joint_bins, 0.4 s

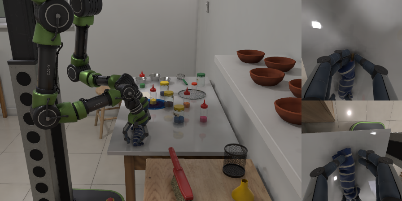R joints -32 -18 118 -13 -74 -152, 332 -79 23, -19 -2 -98, -98 -8 19, 31, tips 0 -25 145, 12 23 147, -12 23 147. L joints -35 -22 119 -27 -67 -136, 344 90 18, 0 1 -100, 100 8 0, 9, tips 0 14 145, 12 -13 147, -12 -12 147. Torso joints 618. Base. Camera 507 -1347 728, -7 93 -37, 100 7 -1

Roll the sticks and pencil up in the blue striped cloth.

128 128 128 128 128 128 70 128 128 128 128 128 128 128 128 128 128 128 128 128 128 128 20 128 128 128 128 128 128 128 128 128 128 128 128 128
